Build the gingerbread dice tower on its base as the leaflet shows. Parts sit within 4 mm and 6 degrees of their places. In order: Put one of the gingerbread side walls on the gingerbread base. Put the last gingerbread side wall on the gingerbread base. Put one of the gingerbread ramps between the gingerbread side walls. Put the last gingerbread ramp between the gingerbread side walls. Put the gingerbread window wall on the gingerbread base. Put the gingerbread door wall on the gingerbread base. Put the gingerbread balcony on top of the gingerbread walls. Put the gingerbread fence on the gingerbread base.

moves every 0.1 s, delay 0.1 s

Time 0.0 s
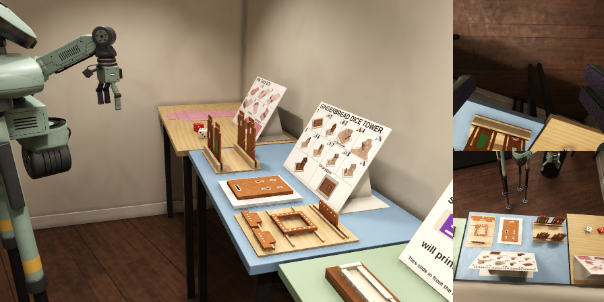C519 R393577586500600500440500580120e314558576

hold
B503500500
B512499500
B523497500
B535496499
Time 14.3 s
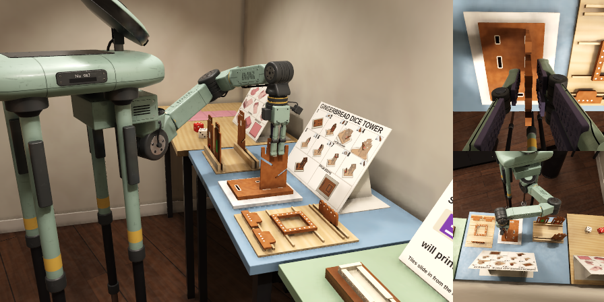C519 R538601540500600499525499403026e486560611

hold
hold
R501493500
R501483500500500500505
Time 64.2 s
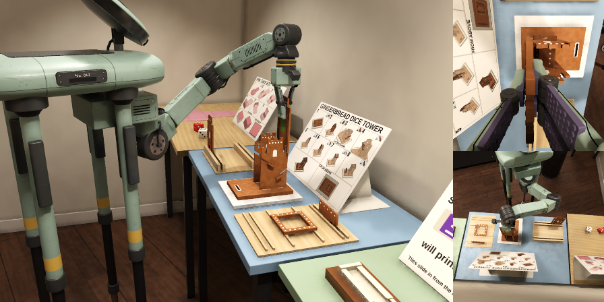C519 R545577550501600492403499475005e483553609

R498536500
R498535499
R498529498
R499523498
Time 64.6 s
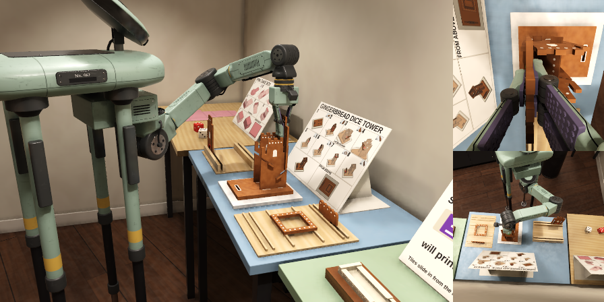C519 R544592549501600492403499475005e483560614

R499516499
R499510500
R499505500
hold
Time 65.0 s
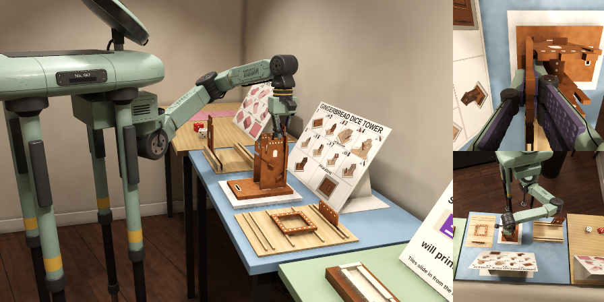C519 R544597549501600492403499475005e483562615

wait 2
R499502500499500500500
R499504501
R499505501499500500500
R499506501
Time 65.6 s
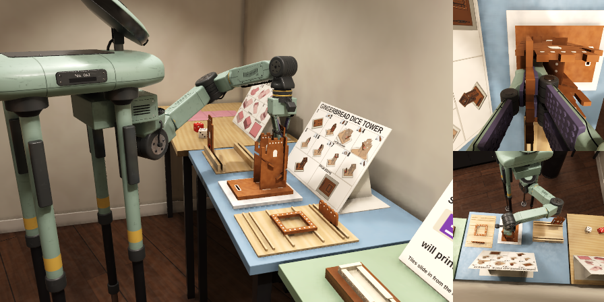C519 R544598549501600491403499475005e482563616

R499506500
R500505500
R500505500
R499505499
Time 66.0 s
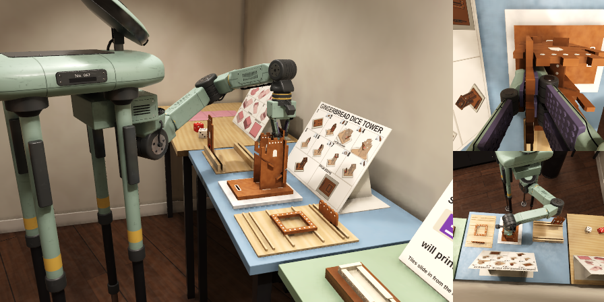C519 R543601549501600491403499476005e482565617

R499506499
R500506500
R500505500
R500505500
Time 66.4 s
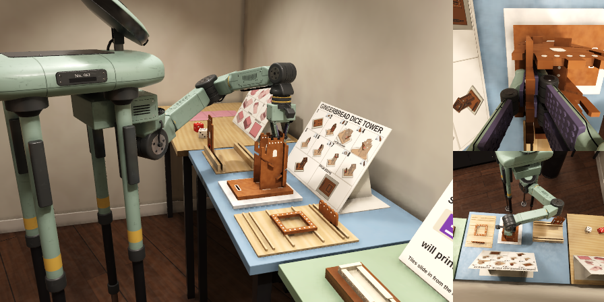C519 R543603549501600491403499475005e482566618

R500505500
R500505500
hold
hold
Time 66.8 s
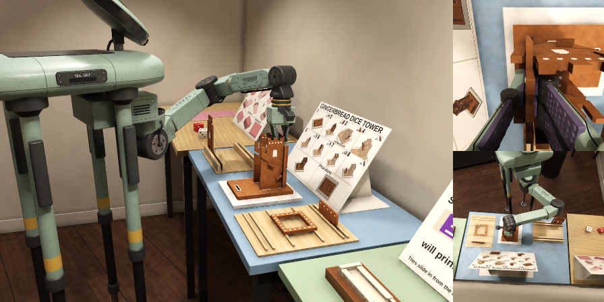C519 R543606549501600491403499475005e482567618

hold
R500500500500500500514
R500500500500500500511
hold
hold
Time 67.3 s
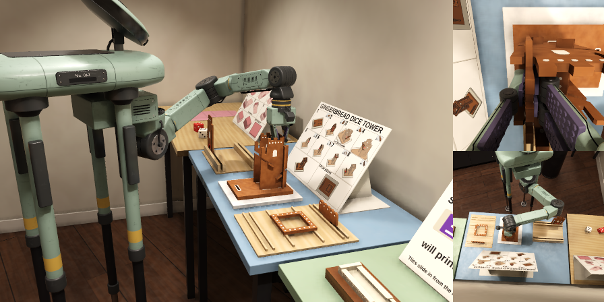C519 R543606549501600491403499475013e482567618

hold
hold
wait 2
R500492500
R500482500
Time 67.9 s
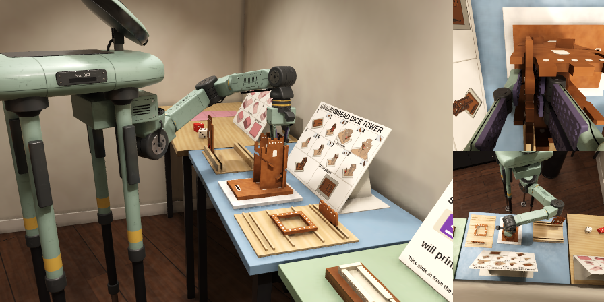C519 R543604549501600491403499475017e482566618

R500468500
R498457501
R495457506
R490467513500500500504
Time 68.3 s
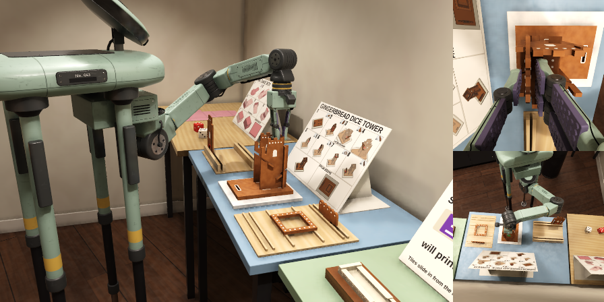C519 R542588550501600491403499475017e481559615

R480482527
R472496539500500500506
R468502546
R467503545
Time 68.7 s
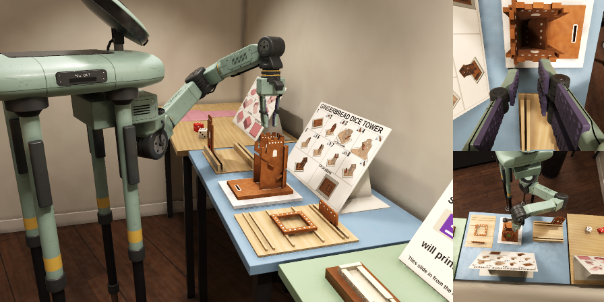C519 R532584566502600491403500475024e468560624

R468503542
R469504543501500500505e452503517
R470505544e448499513
R469504545500500501504e447497508
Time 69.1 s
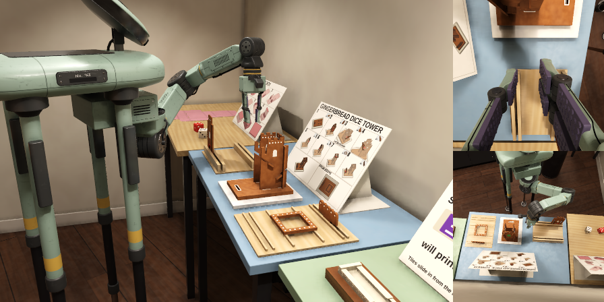C519 R518585585503600492403500475029e448563633

R468502543e450500505
R468501540500500501503e451497500
R468500541501500500500e452498498
R467499541501500500503e453496494
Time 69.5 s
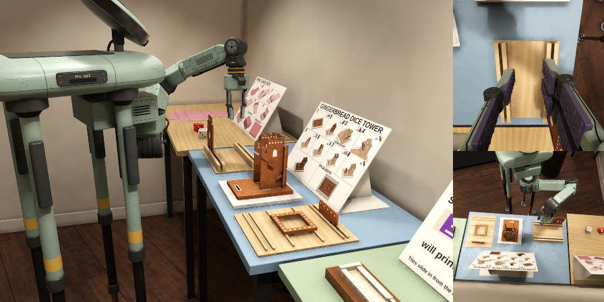C519 R504586604503600491403500475034e425563634

R467501541e457499493
R467502542e459497490
R468503543e464501491
R470504541501500500503e469503492
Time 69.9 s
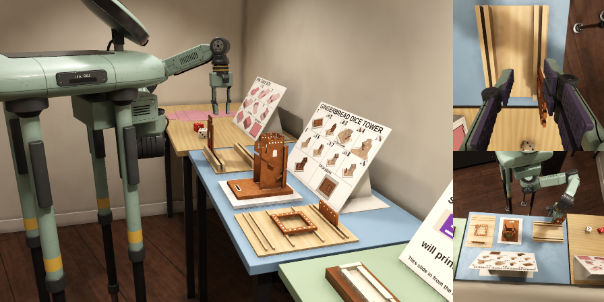C519 R490586623503600491403500475037e407563631

R475505535e477504494
R483505525e484499493
R490504517e489494492
R494503510e493492493
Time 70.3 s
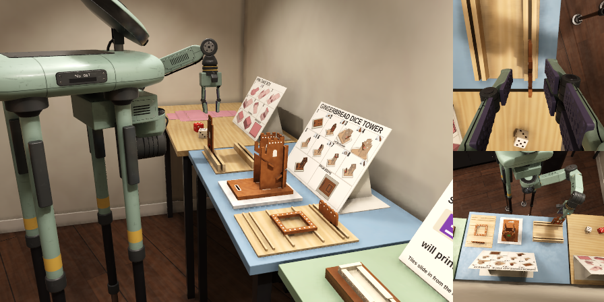C519 R482588635503600491403501475040e399563628

R497502505
hold
hold
hold
R501506499500499500491
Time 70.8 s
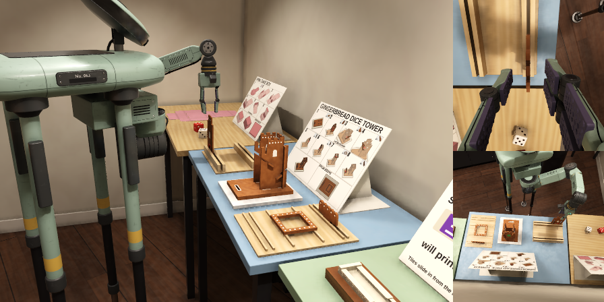C519 R482589636503600492403500475040e398562627

R501515498500499500486
R502526499
R502535500500500500488
R501538500
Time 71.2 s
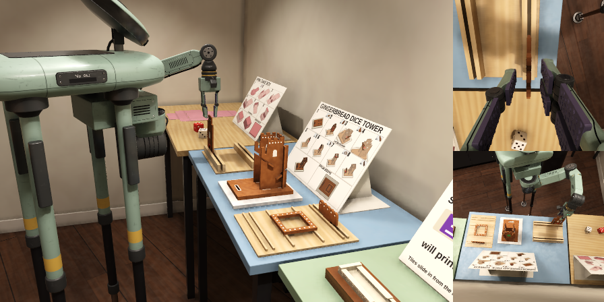C519 R482597636503600492403500475023e396567629

R500534500
R499523500
R500512500e495503499
R500504500
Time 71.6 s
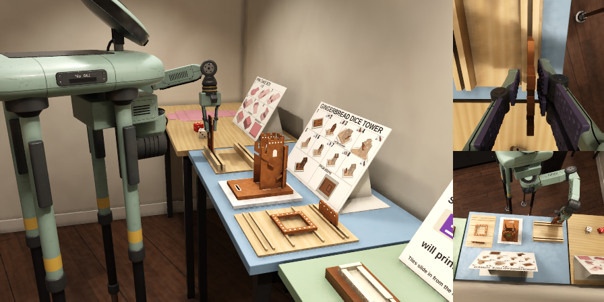C519 R482610636503600492403500475022e394572630

hold
hold
R500500500500500500478
hold
hold
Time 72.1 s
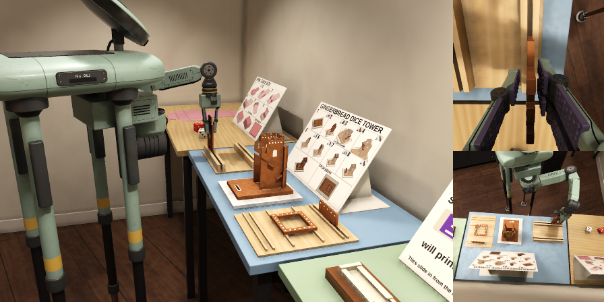C519 R482611636503600492403500475020e394572629

hold
hold
hold
hold
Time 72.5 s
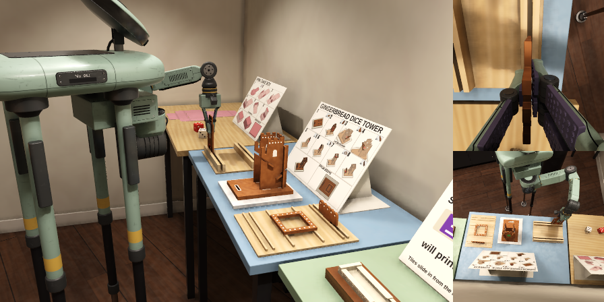C519 R482611636503600492403500475006e394572630

hold
hold
hold
R499492500
